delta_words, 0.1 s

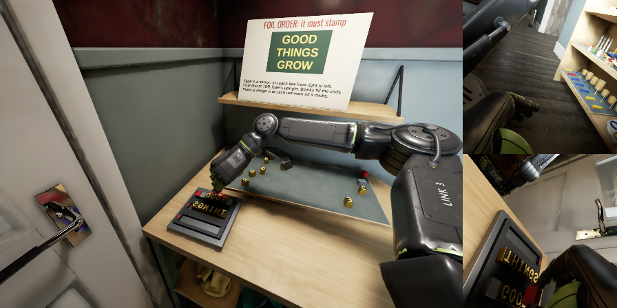R -35 359 409, -41 86 30, -60 0 -80, 7, tips 15 32 124, 15 64 125, 6 45 63, -10 43 56, -22 42 51. L -307 897 -331, -18 56 -81, -96 7 26, 96, tips 15 12 123, 21 -106 124, 4 -106 125, -13 -107 122, -28 -104 102. Base. Head -26 31. Camera 1298, 0 51 86, 100 0 0

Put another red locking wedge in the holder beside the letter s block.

R left 50 down 4 near 10 ccw 8 tipleft 1 close 7t503526489i505472488m500500500r500500500l501499500 L right 0 B500500500
